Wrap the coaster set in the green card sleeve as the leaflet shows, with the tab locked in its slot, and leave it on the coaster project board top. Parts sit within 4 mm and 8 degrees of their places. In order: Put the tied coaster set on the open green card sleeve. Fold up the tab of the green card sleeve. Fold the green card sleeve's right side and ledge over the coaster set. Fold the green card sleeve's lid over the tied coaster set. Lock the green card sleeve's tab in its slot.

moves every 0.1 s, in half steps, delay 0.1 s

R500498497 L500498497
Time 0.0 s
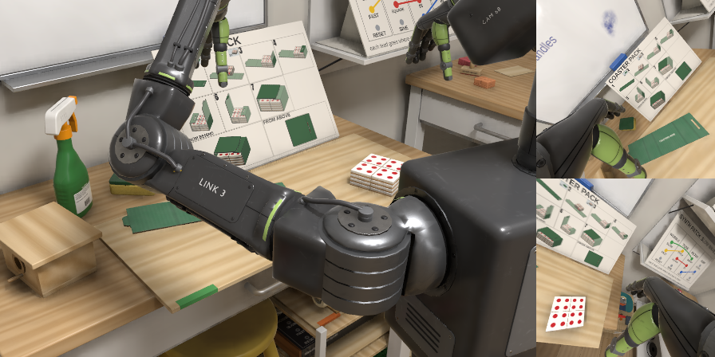C528 R581590539500600500459500591096t515488623i521606624m504606625r487607622l472604602e649589503 L478579497500600500541500409096t515512623i521394624m504394625r487393622l472396602e465586428

B497497506
B490490520
B482480537
B476472552
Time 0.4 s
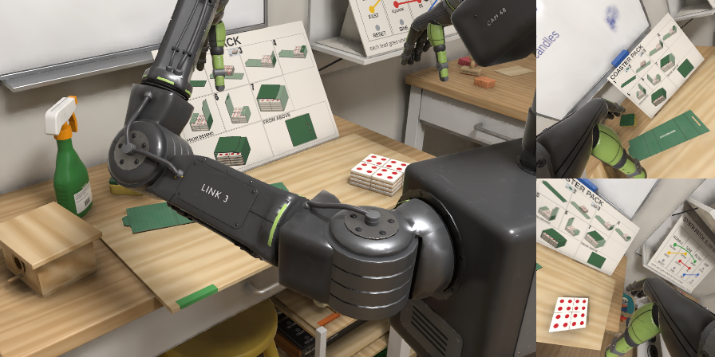C528 R577591538500600499456501590096t515488623i521606624m504606625r487607622l472604602e649589504 L476580492500600500544499410096t515512623i521394624m504394625r487393622l472396602e466586425

B472468560
B471468560
B474471553
B481478541
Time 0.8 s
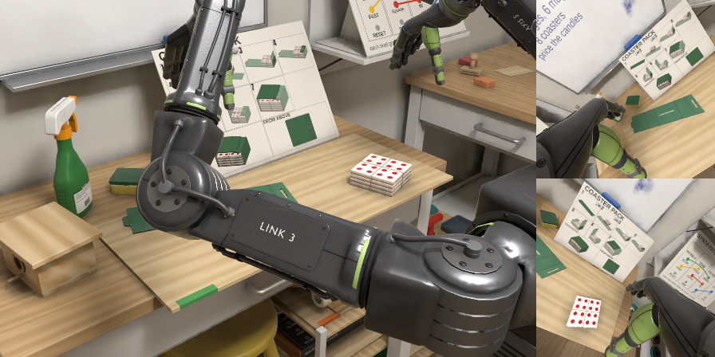C528 R572590530500600500441500581096t515488623i521606624m504606625r487607622l472604602e646589509 L480578467500600500559500419096t515512623i521394624m504394625r487393622l472396602e479586400

B490488523
hold
hold
hold
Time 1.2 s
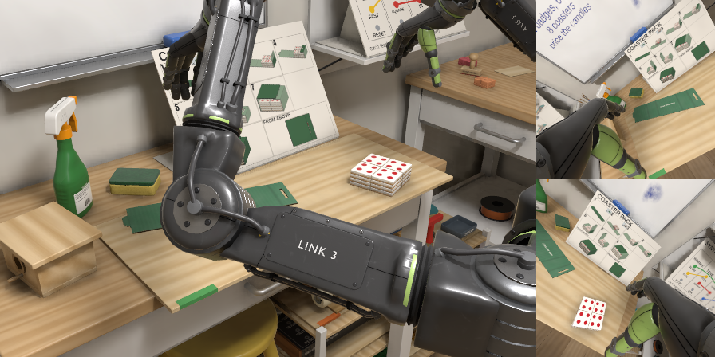C528 R569590528500600500436500577096t515488623i521606624m504606625r487607622l472604602e644589511 L481579459500600500564500423096t515512623i521394624m504394625r487393622l472396602e487586390

hold
hold
hold
hold
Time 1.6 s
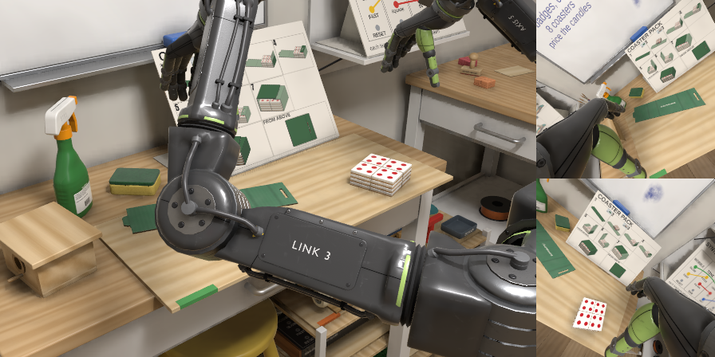C528 R569590528500600500436500577096t515488623i521606624m504606625r487607622l472604602e645589511 L481579459500600500564500423096t515512623i521394624m504394625r487393622l472396602e487586390

hold
hold
hold
hold
R502498496498500501500
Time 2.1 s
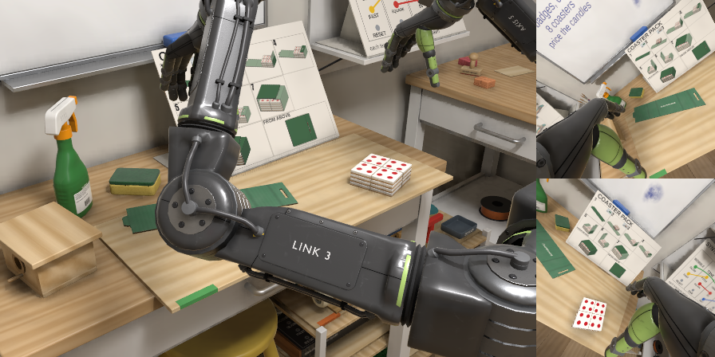C528 R569590528500600500436500577096t515488623i521606624m504606625r487607622l472604602e645589511 L481579459500600500564500423096t515512623i521394624m504394625r487393622l472396602e487586390

R500500493495500504500
R494502489492500506500
R493504485489500506500e503502500
R491506479486500508500e510498500
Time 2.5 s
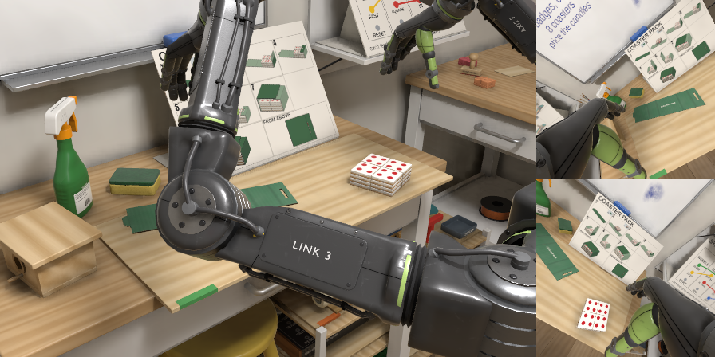C528 R568591526497600495436502577096t515488623i521606624m504606625r487607622l472604602e645590511 L481579459500600500564500423096t515512623i521394624m504394625r487393622l472396602e487586390

R490506475481502512500e510500500
R488506471477502513500e510504500
R487506467473502514500e510504500
R488506461468504514500e513506500
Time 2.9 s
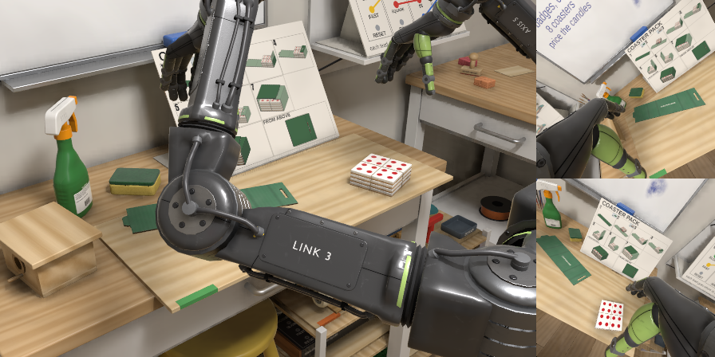C528 R565593520489597480437508577096t515488623i521606624m504606625r487607622l472604602e647590511 L481579459500600500564500423096t515512623i521394624m504394625r487393622l472396602e487586390

R487504457464504515500e510506500
R486500453458506515500e517504499
R488496449453508514500e517508499
R490490445448508515500e517506499 Le500496500
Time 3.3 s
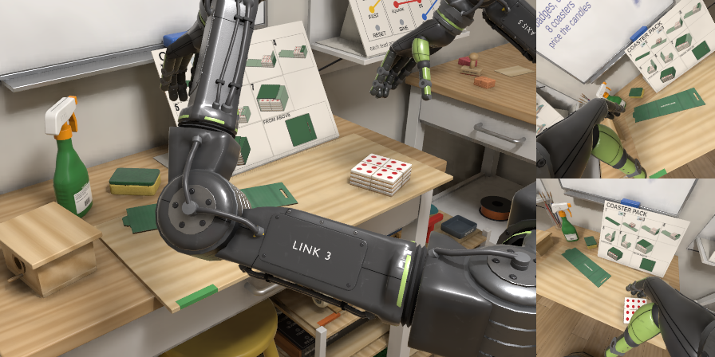C528 R561593509477586454438524575096t515488623i521606624m504606625r487607622l472604602e650591511 L481579459500600500564500423096t515512623i521394624m504394625r487393622l472396602e487586390

R493486445444510513500e522510499
R494478444439512512500e520506497
R496470445432514510500e523508497
R498464448426516506500e522508496
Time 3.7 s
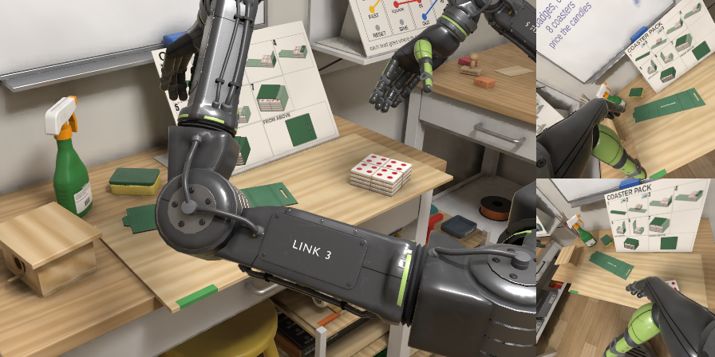C528 R559589496465556425440549564096t515488623i521606624m504606625r487607622l472604602e654592511 L481579459500600500564500423096t515512623i521394624m504394625r487393622l472396602e487586389

R499454453421518503500e522508499
R502448460418518498500e523510497
R505440471414516496500e525508496
R508436481408516492500e529506495
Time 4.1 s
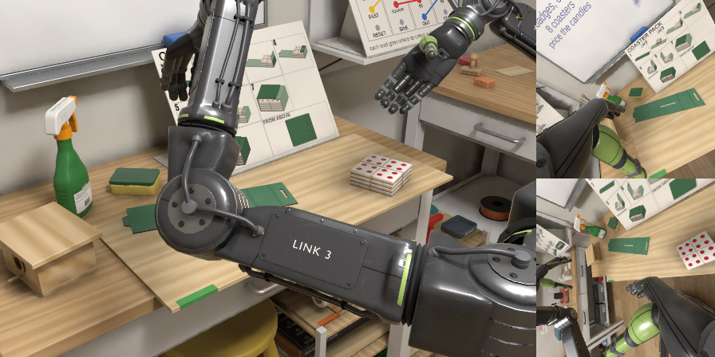C528 R559577487453505412447578533096t515488623i521606624m504606625r487607622l472604602e659594510 L481579459500600500564500423096t515512623i521394624m504394625r487393622l472396602e487586389

R508434494405516488500e526506495
R509432508399514484500e524512494
R510434523394512481500e528508494
R511438537392510477500e531508491
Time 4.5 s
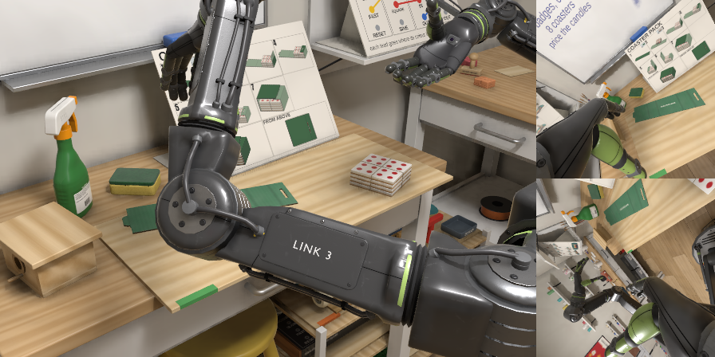C528 R560560488441451435456586475096t515488623i521606624m504606625r487607622l472604602e665595509 L481579459500600500564500423096t515512623i521394624m504394625r487393622l472396602e487586390

R509442551389508477500e527506492
R506446564384506478500e522502493
R503456576380504476500e522502493
R497464588376504477500e518502494
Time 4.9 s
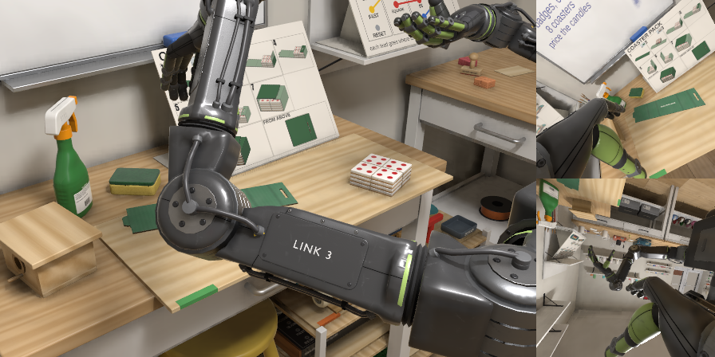C528 R560548503428431493465545418096t515488623i521606624m504606625r487607622l472604602e671596507 L481579459500600500564500423096t515512623i521394624m504394625r487393622l472396602e487586390

R491474593376506480500e512502496
R484486588383508482500
R480498576395510482500
R480506559409512484500
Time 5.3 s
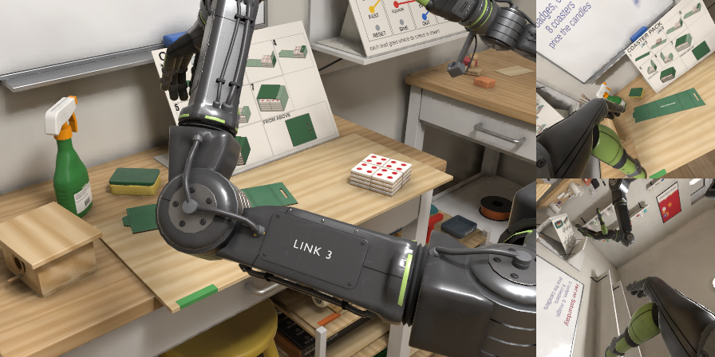C528 R558545525420463548462468413096t515488623i521606624m504606625r487607622l472604602e674596506 L481579459500600500564500423096t515512623i521394624m504394625r487393622l472396602e487586390

R480514546419514484500
R482520536427514483500
R485526527431516483500
R489532516435516482500
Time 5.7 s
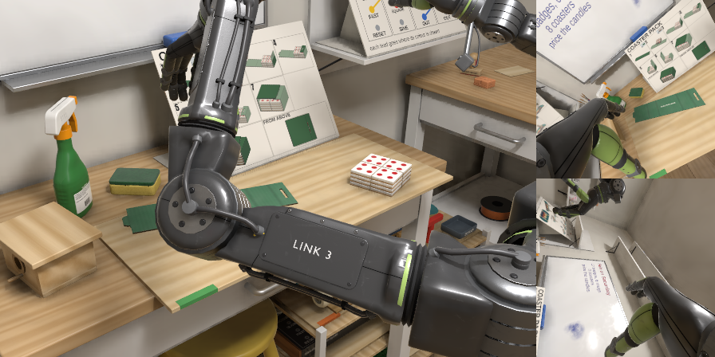C528 R554551536424509565449431449096t515488623i521606624m504606625r487607622l472604602e671593507 L481579459500600500564500423096t515512623i521394624m504394625r487393622l472396602e487586389

R492536506438514482500
R497540500438516482500
R502544493443516481500
R507546487446516479500
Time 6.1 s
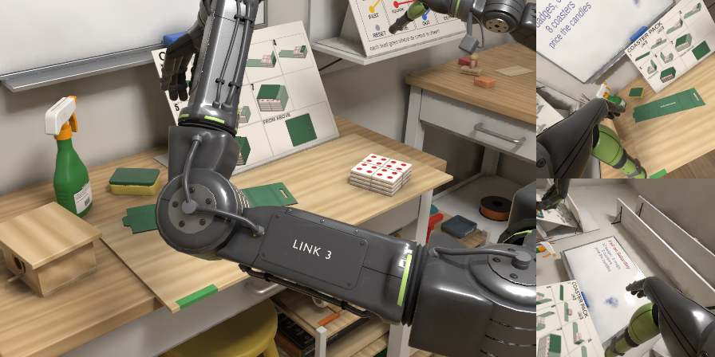C528 R553562537435549559435424492096t515488623i521606624m504606625r487607622l472604602e668591508 L481579459500600500564500423096t515512623i521394624m504394625r487393622l472396602e487586389

R513546480449516479500
R516544472451518479500
R521542471456518479500
R522538470460518478500
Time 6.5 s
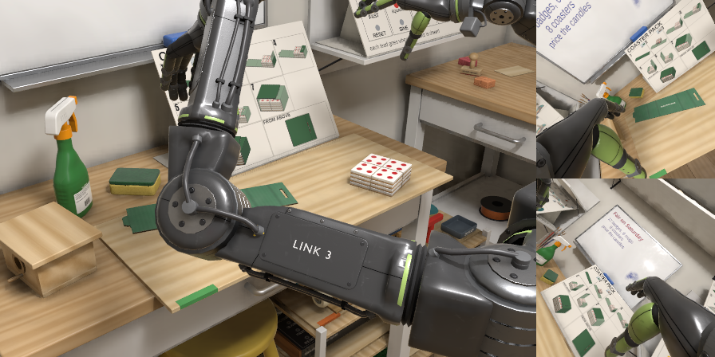C528 R556574532451577541426438527096t515488623i521606624m504606625r487607622l472604602e665589509 L481579459500600500564500423096t515512623i521394624m504394625r487393622l472396602e487586389

R526536468463516475500
R529532465467516477500
R530530467470516478500e484492502
R531526468473516478500e484492502
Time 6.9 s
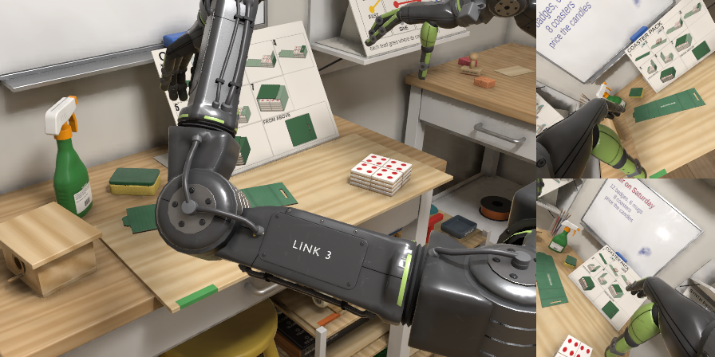C528 R563582525469592523423462551096t515488623i521606624m504606625r487607622l472604602e663586509 L481579459500600500564500423096t515512623i521394624m504394625r487393622l472396602e487586389

R531520471477514480500e488492501
R531516471481514482500e488494501
R530514474484514482500
R527510476487512483500
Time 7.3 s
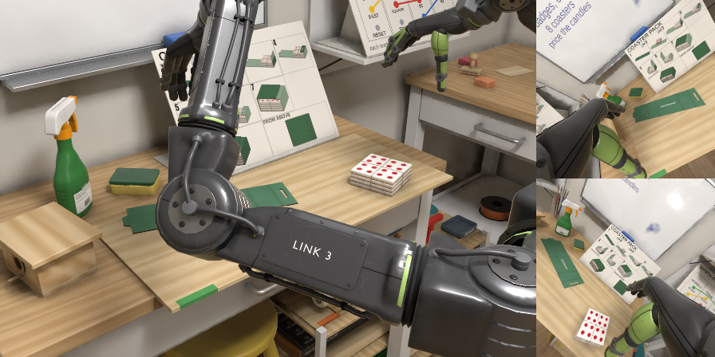C528 R570588518485598510425482564096t515488623i521606624m504606625r487607622l472604602e660584509 L481579459500600500564500423096t515512623i521394624m504394625r487393622l472396602e487586390

R524508479488510484500
R522508483490508487500
R519506485494506489500
R516502488495506491500
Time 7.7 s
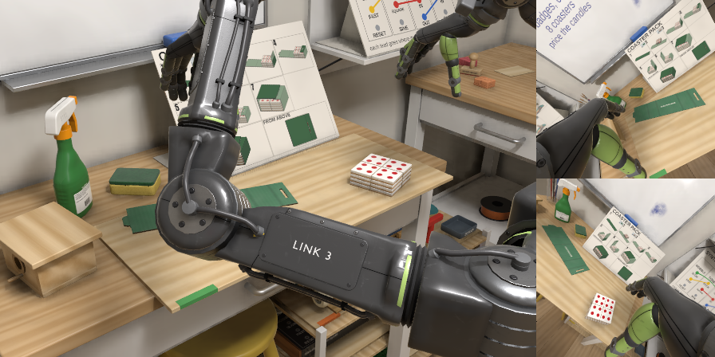C528 R575590514496600502429496570096t515488623i521606624m504606625r487607622l472604602e659583509 L481579459500600500564500423096t515512623i521394624m504394625r487393622l472396602e487586390

R513500490495504494500
R508500494498502497500
hold
hold
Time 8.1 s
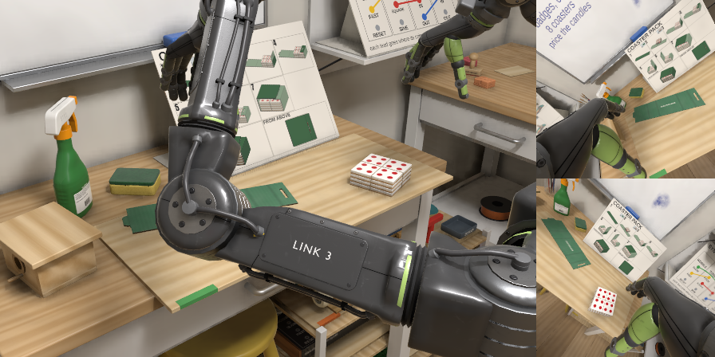C528 R578591513500600500431500572096t515488623i521606624m504606625r487607622l472604602e659582509 L481579459500600500564500423096t515512623i521394624m504394625r487393622l472396602e487586390

hold
hold
R500496497
R502496496
R502496496
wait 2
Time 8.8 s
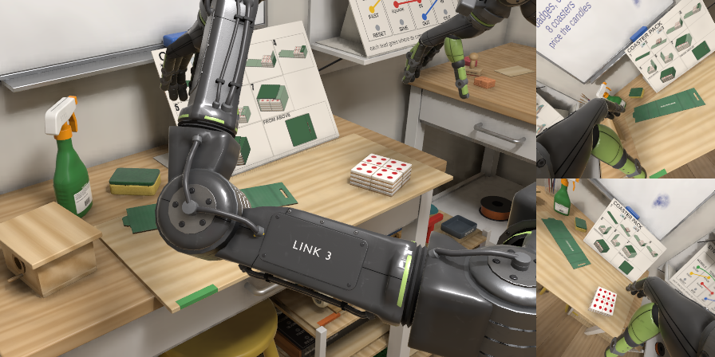C528 R578590512500600500431500572096t515488623i521606624m504606625r487607622l472604602e659582509 L481579459500600500564500423096t515512623i521394624m504394625r487393622l472396602e487586390

R499500498 L500500500
R495510504500498500500 L499514511500502500500e498504494
R490524510500496500500 L496534524500506500500e495504491
R483540518500494500500 L492554539500510500500e495510491
R477552523500492500500 L489570551500512500500e498520501
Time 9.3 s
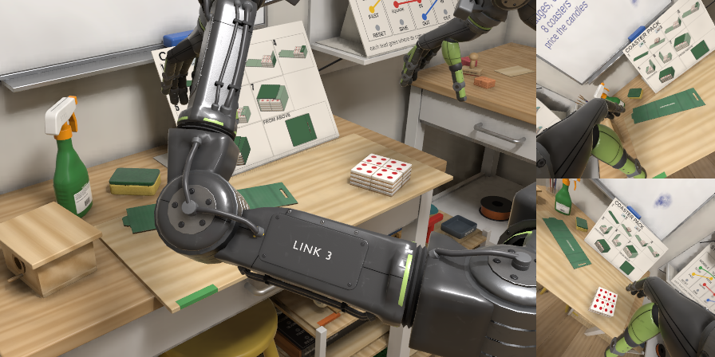C528 R577593514500600500430500571096t515488623i521606624m504606625r487607622l472604602e659583509 L481583462500600500562500422096t515512623i521394624m504394625r487393622l472396602e486586389

R473558524500490500500 L487576555500512500500
R473556524500490500500 L489576554503512500500
R474558522500490500500 L489576554503512500500
R474556522501490502500 L489574554501512502500
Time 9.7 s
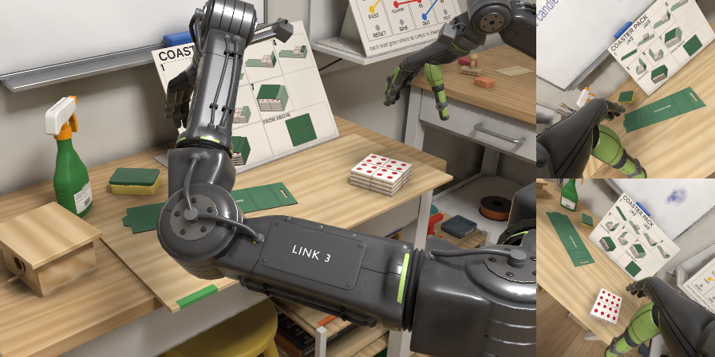C528 R571605519501600499425501566096t515488623i521606624m504606625r487607622l472604602e658589510 L478599474500600499555499416096t515512623i521394624m504394625r487393622l472396602e487592390

R473556524501490502500 L490574556501512502500
R473556524500490500500 L490576556503512500500
R474556525500492500500 L490578556500512500500
R474554522501492502500 L489578554500512500500
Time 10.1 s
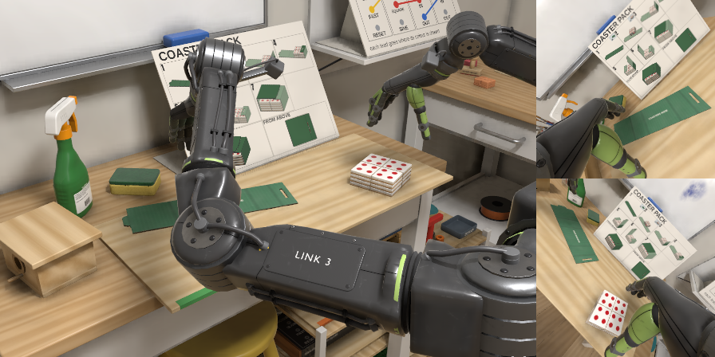C528 R565618525501600499420501560096t515488623i521606624m504606625r487607622l472604602e656596510 L475616487500600500547500412096t515512623i521394624m504394625r487393622l472396602e489600396

R481542517501492502500 L489574554503514500500
R487528513 L490572553503512500500
R494514505500498500500 L492556542501510502500
L494538528501506502500
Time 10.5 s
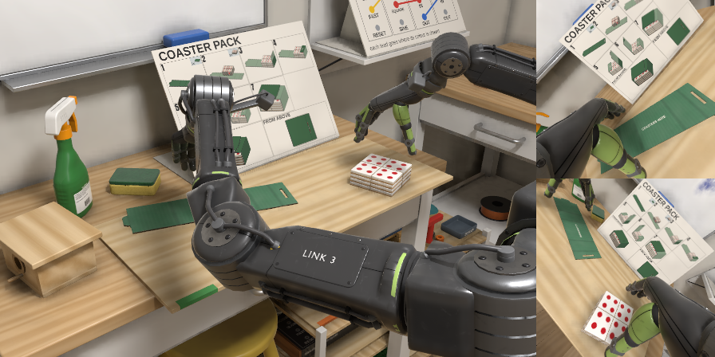C528 R560628529500600499417501556096t515488623i521606624m504606625r487607622l472604602e654600510 L473633499501600500538499408096t515512623i521394624m504394625r487393622l472396602e495606405

L497516512
L500504503
R500496497
hold
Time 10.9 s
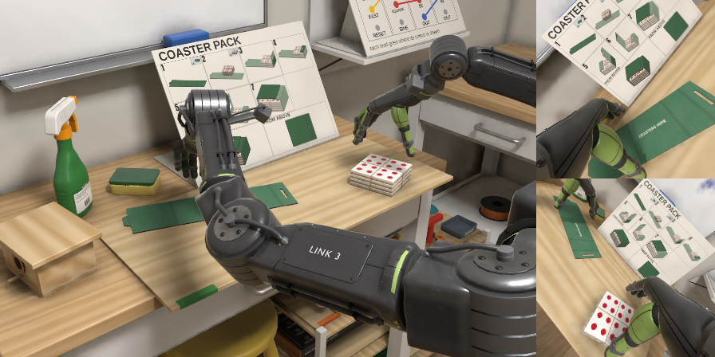C528 R560629529500600499417501556096t515488623i521606624m504606625r487607622l472604602e654601510 L472638503500600500535500406096t515512623i521394624m504394625r487393622l472396602e497607408

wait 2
L501496494
L501494494
L500496497500502500500
hold
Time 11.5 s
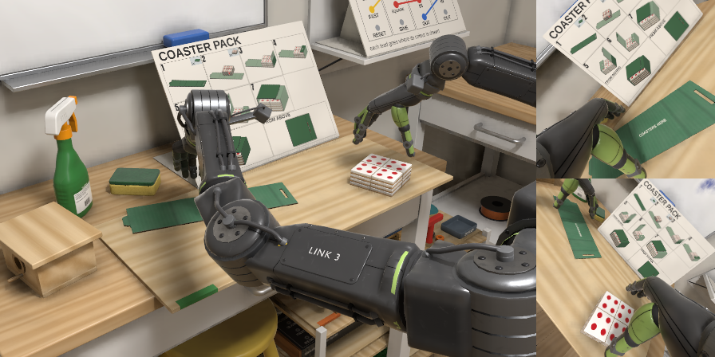C528 R560628529500600499417501556096t515488623i521606624m504606625r487607622l472604602e654600510 L472638503500600500535500406096t515512623i521394624m504394625r487393622l472396602e497607408

hold
L500496497
R500504497 L500500497
R499514498501500502500 L499510498
R498530501 L497522500
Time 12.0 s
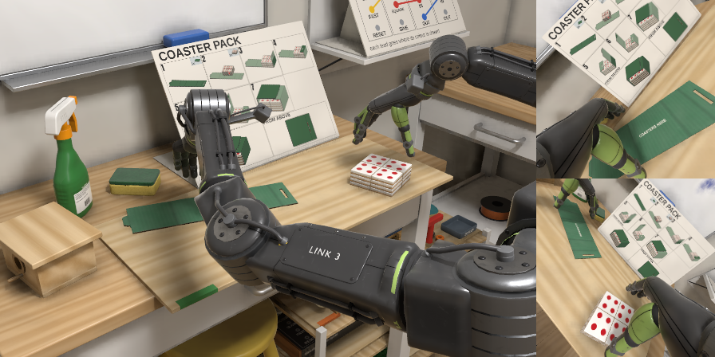C528 R560629529500600499417501556096t515488623i521606624m504606625r487607622l472604602e654601510 L472638503500600500535500406096t515512623i521394624m504394625r487393622l472396602e497607408

R498544501501498502500 L498530501
R500546500 L498532501
R500540500 L500528500
R502530499 L500522497
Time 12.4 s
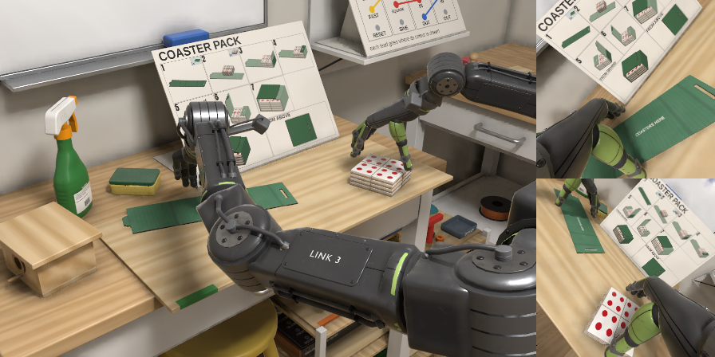C528 R560638530500600500416500555096t515488623i521606624m504606625r487607622l472604602e655605510 L471644503500600500535500406096t515512623i521394624m504394625r487393622l472396602e498609408

R500522497 L500516497
R500512497 L500508497
hold
L500502497500498500500
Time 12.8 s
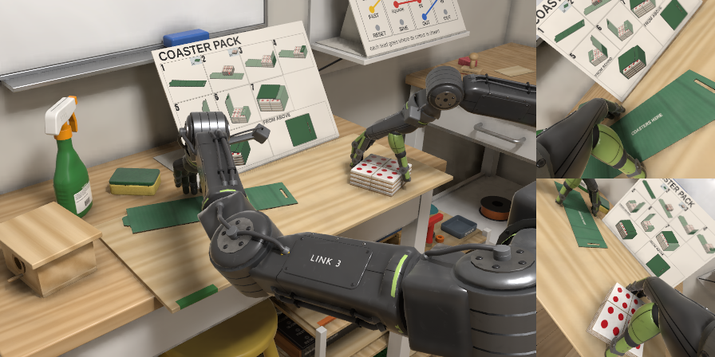C528 R560643530499600500416499555096t515488623i521606624m504606625r487607622l472604602e656607509 L471648504500600500535500406096t515512623i521394624m504394625r487393622l472396602e498611408

hold
hold
Rt500504501i500495501m500495500r500495500l500497502 Lt500489501i500511501m500512500r500512500l500509504
hold
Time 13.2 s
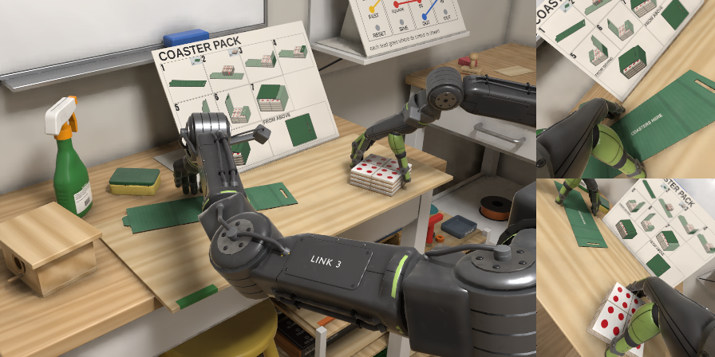C528 R560643530499600500416499555096t515488623i521606624m504606625r487607622l472604602e656607509 L471648504499600501536501407096t515512623i521395624m504394625r487393622l472396602e498612408

Rm500495500r500495500l500497502 Lt500487500i500513500m500513500r500511500
R500498497t500498500i500499501m500495500r500495500l500496502 Lt500497500i500501500m500513500r500512500l501507503
Rm500495500r500495500 Lt500497501i500502501m500504501r500505500l501507503
Rt500508502i500496501m500499500r500495500l500496502 Lt500488501i500507501m500503500r500504500l500505502
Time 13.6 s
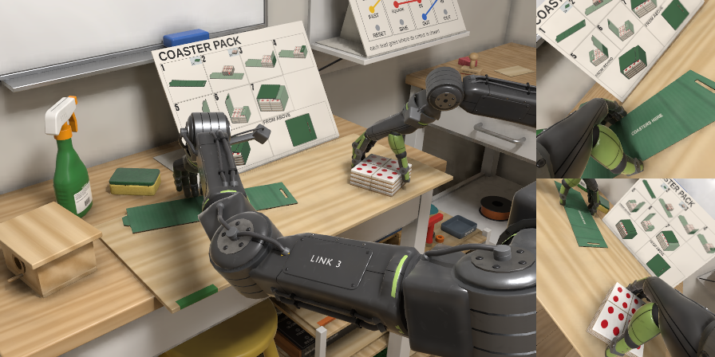C528 R560643530499600500416499555096t515488623i521603625m504600625r488600622l472599605e656607509 L471648504499600501535501407082t515502624i521405625m504407625r488410622l472407607e498612408

Rt500519504i500491502r500499500 Lt500486501l500502501
Rt500528504i500488502m500498500r500499500 Lt500486500i500508500m500502500
Rt500528504i500488502m500495501r500497501 Lt501490500
R499492498t500526503i499487502m500494501 L510504493t501490500i500505500m500503500
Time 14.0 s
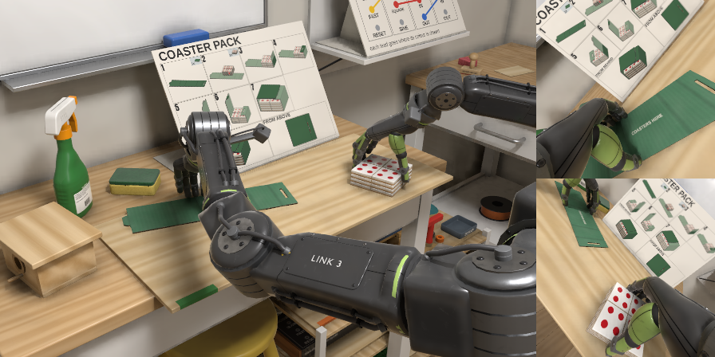C528 R560643530499600500416500555094t515492624i521601625m504601625r487600621l472597606e656607509 L471648504500600500536501407072t515495625i521410626m504407625r488412622l472410609e498611408

R499482498m500493501r500495501 L529506485500496500500t501489500
R499468498r500496501 L556504474500492500500t501488500i500507500m500504500
R499454496 L580504466499488498500t502487500m500505500
R499450496502502499500 L592504462499484498500
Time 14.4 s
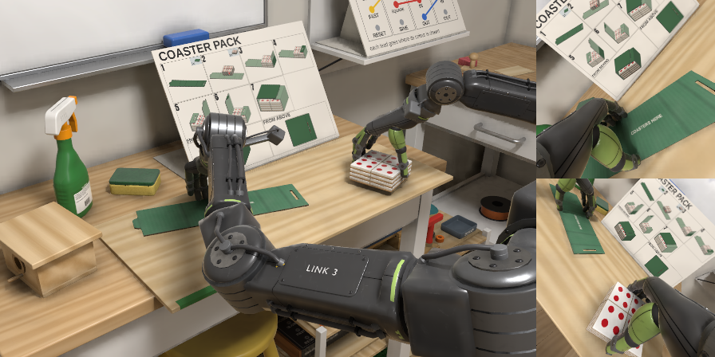C528 R560639530500600500416500555093t516493624i520601625m504601625r487600622l472597606e655606510 L479648500499600501539501408072t513494624i521409625m504405625r488412622l472410609e496614404

R500458497502506499500 L595504462499484498500t502485500i500509501m500506500
R499468498500510500500 L593504464499486498500t503484500e500520487
R499480498500516500500t499523502 L593506466499486498500t503482499i500510500m500507500e504516495
R500486500501518502500 L591506468499484498500
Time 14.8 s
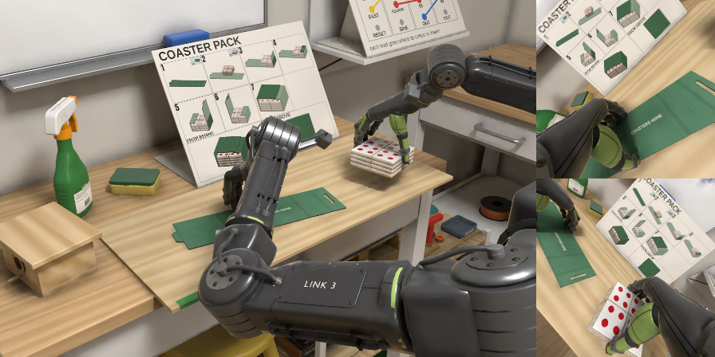C528 R559632530500600500420500560093t516493625i520601625m504601626r487600622l472597606e654603510 L499648493499600501549501413071t513493625i521409626m504405625r488412622l472410609e495620399

R502492499501520502500e491490502 L589504472499484498500
R502492499500520500500 L588504473499484498500
R500490497500520500500 L587504476500486500500
R500492497500518500500 L575504480498488501500
